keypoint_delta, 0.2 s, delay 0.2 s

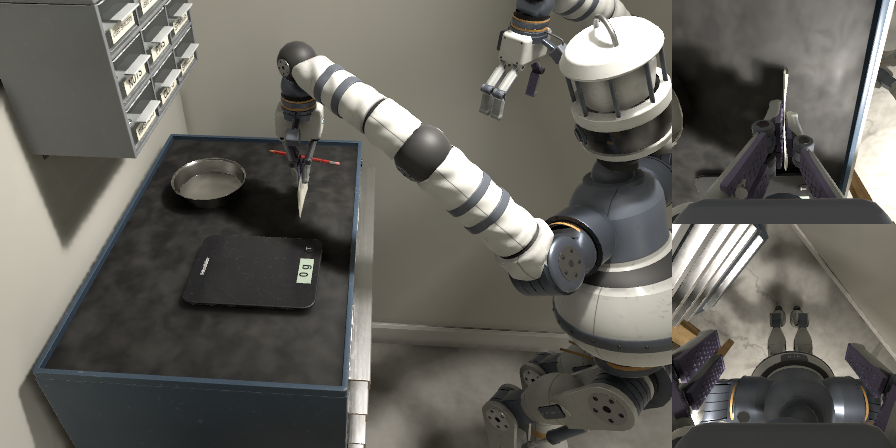R 341 500 968, 0 100 0, 75 0 66, 120. L -65 614 895, 0 100 0, 100 0 -9, 1. Camera 685, 0 64 77, 100 0 0

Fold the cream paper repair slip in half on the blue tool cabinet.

R500500500 L536494497426495506436485505
